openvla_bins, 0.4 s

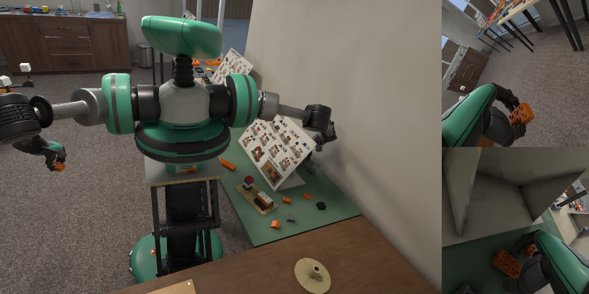R 446 57 1413, 4 75 66, -85 -33 41, 50, tips 15 14 124, 24 79 125, 7 79 125, -10 41 66, -21 39 59. L -667 72 1025, -32 75 58, -13 57 -81, 25, tips 16 -26 124, 24 -66 125, 7 -66 125, -10 -43 56, -22 -42 51. Base. Camera 884, 11 -79 -60

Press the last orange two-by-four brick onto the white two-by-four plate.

126 134 133 128 129 129 133 128 128 128 128 128 128 128 128 128 128 128 128 128 128 128 128 128 128 128 128 128 28 128 128 128 128 128 128 128 128 128 128 128 128 128 128 128 128 128 128
